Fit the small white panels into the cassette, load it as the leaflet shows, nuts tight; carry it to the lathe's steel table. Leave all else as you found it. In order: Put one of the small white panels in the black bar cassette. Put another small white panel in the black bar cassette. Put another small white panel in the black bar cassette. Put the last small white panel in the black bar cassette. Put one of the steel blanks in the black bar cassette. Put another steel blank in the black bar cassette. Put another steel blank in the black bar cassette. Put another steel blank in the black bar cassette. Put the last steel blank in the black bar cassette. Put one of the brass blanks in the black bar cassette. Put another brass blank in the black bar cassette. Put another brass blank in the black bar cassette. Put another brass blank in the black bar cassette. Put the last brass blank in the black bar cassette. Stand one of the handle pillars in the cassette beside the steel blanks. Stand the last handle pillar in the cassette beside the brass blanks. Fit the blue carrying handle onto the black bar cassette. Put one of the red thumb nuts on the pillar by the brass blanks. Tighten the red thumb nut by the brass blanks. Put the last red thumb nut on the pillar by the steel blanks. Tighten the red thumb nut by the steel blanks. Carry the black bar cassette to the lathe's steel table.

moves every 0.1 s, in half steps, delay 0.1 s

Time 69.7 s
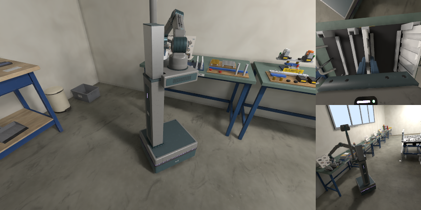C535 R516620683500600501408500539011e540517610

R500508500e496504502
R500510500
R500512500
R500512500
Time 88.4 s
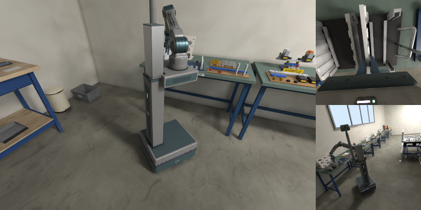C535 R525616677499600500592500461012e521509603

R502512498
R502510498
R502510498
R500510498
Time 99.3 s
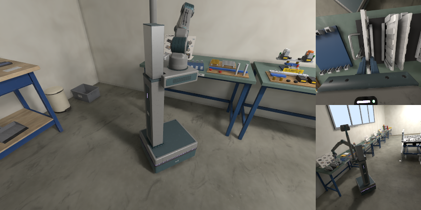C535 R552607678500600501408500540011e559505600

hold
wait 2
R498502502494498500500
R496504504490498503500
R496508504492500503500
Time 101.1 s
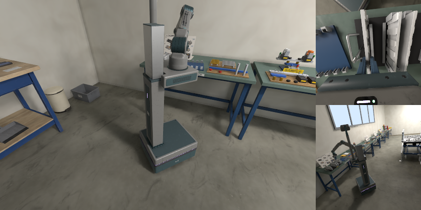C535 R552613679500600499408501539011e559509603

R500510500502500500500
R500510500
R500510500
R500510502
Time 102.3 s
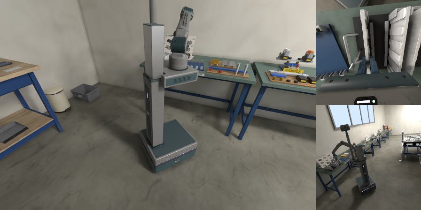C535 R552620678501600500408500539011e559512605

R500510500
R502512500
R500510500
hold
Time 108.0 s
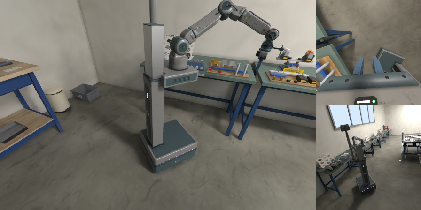C535 R689596509499600501434500425026e614505545

R564500419500566498500e550572444
R551498436500552498500
R539496457500536498500
R522498476500520498500
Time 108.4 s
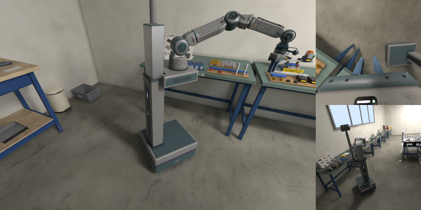C535 R702596494499600501408500460026e625520533

hold
hold
hold
hold
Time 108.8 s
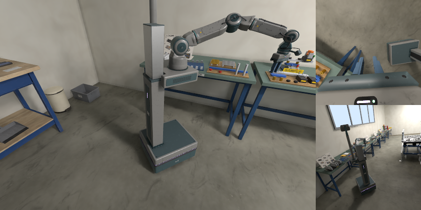C535 R703596492500600501406500465026e626522530

B503500506
B510500516
B517500529
R502502506 B524501540
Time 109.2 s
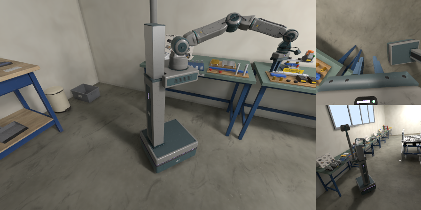C535 R706596498500600502407501462026e627522532

B529501551
B535502559
R500500502 B539502566
B543503572
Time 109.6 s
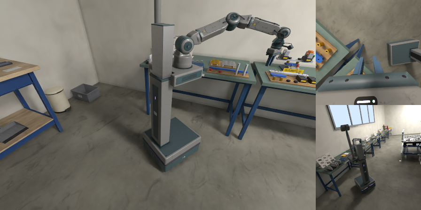C535 R718596533500600502414501449026e634522553

R500500504 B546503577
B548504580
B548504581
B548504580
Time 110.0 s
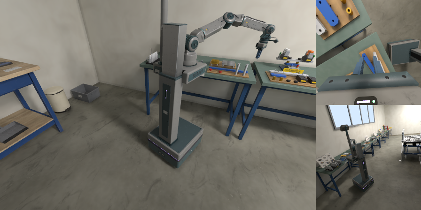C535 R726596588499600501428500430026e640522587

B546503576
B544503572
B540503567
B536502561
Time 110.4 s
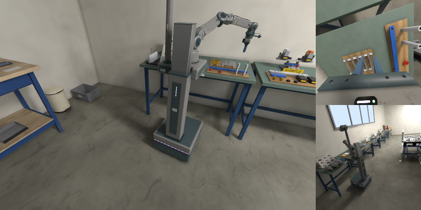C535 R721596642499600501445500416026e637522622

R500498498 B531502550
B525501540
B519501530
R500498496 B512501519
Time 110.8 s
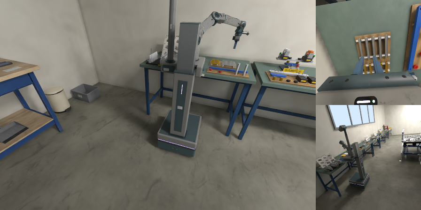C535 R712596675499600501458500409026e631522645

R502498496500500500500
R502500496
hold
R500500500
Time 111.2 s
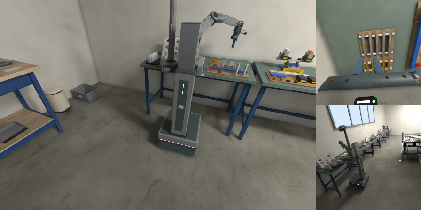C535 R710596679499600501460500408026e630522650

hold
hold
hold
R511510513 B500500500
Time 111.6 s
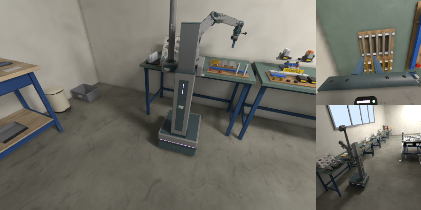C535 R710596679499600501460500408026e630522650

R522524526500498500500
R524542524
R515554517
R507558510500500500500
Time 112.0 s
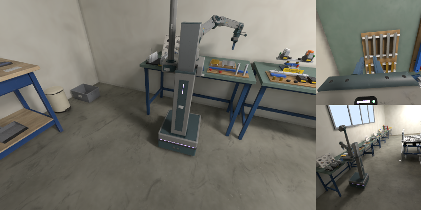C535 R714602683499600500461500408026e634530649

R502562506
R500562502
R498562502
R498560500
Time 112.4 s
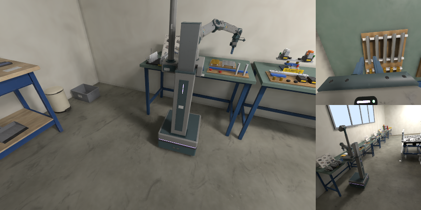C535 R715615684499600500461500408026e637537649

R500558498
R500550498
R500542500
R500526500
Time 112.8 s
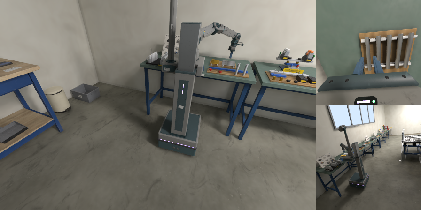C535 R715627684499600500461500408026e638543650

hold
hold
hold
hold
R498512502
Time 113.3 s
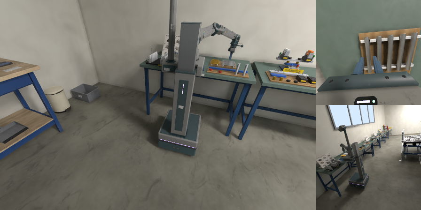C535 R715629684499600500461500408026e638545650

R498526502
R500534502
R504532500
R502532498
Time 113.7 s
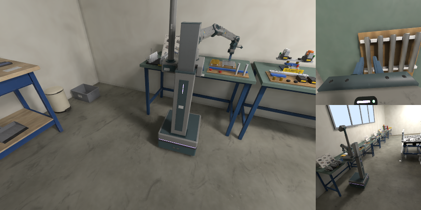C535 R714633684499600500461500408026e639548650

R498528498
R498516500
hold
hold
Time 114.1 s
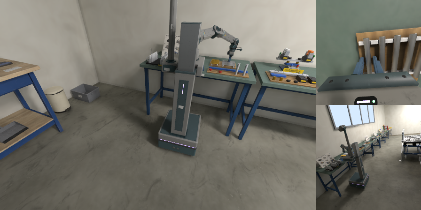C535 R714639684499600500461500408026e640552649

hold
R500500500500500500474
hold
hold
R500500500
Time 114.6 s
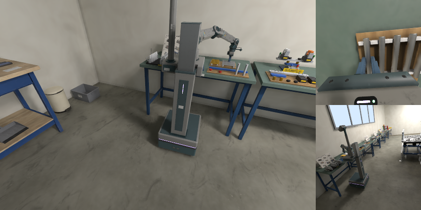C535 R714639684499600500461500408015e640552649

hold
hold
R500472500e492488507
R500442502
R500408502
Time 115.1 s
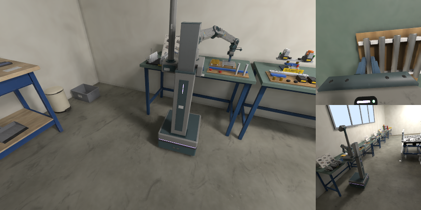C535 R715638684499600500461500408015e639551650

R498390498
R492384501
R478390502
R448404508
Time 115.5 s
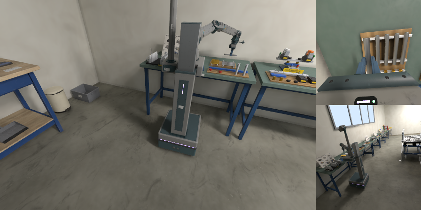C535 R714616684499600501461500408015e636538650

R419418512
R391444514e394414534
R375472513
R365490514
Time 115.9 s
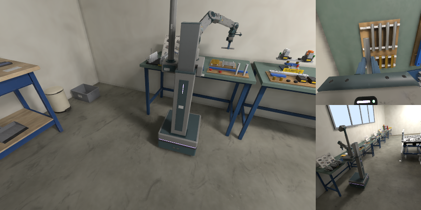C535 R699600686499600501461501408015e620519655

R361494516
R359498514
R359502514e390454500
R363504516
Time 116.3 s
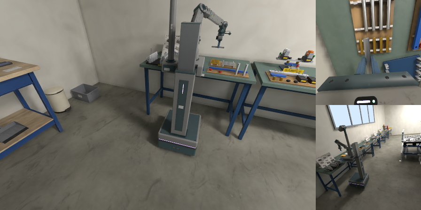C535 R670598690499600501461500408015e596505658

R365502520
R365498520
R361496520
R359496520e404478475
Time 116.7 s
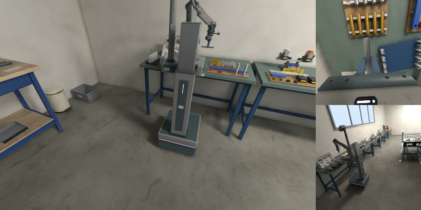C535 R641599694499600501461500408015e575497655

R361494518e406482471
R363492518
R367492518
R369496516
